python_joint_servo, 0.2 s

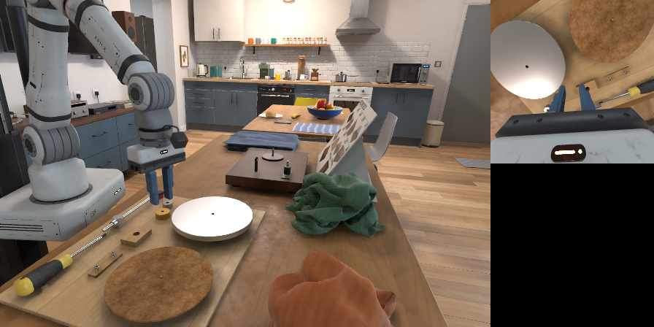R joints 29 13 118 1 48 7, 440 -210 117, 1 0 -100, -59 -80 -1, 26. Torso joints 405. Base. Camera 649 -790 401, -4 94 -33, 100 5 2
arm.servo_j([0.508, 0.234, 2.056, 0.010, 0.846, 0.121])
arm.gripper.move(0.026)
torso.move(0.405)
base.move(0.000, 0.000, 0.000)

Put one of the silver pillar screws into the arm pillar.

arm.servo_j([0.617, 0.231, 2.098, -0.002, 0.807, 0.072])
arm.gripper.move(0.022)
